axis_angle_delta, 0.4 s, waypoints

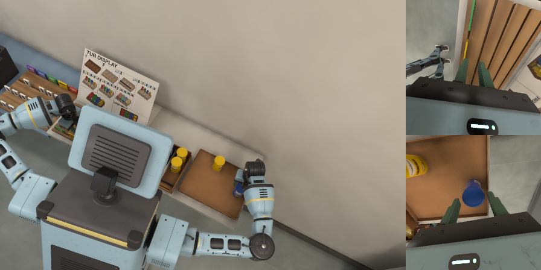R 428 -495 958, 0 0 -100, -5 -100 0, 63. L 452 364 939, 1 0 -100, 99 -16 1, 24. Base. Camera -170 -263 2335, 50 2 -86, 28 -95 14

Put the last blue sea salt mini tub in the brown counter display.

right position: 0.2 0.0 -4.4; rotation: 0.00 0.00 -1.00 0.5
left position: 0.0 0.0 0.0
base: 0.0 0.0 0.0
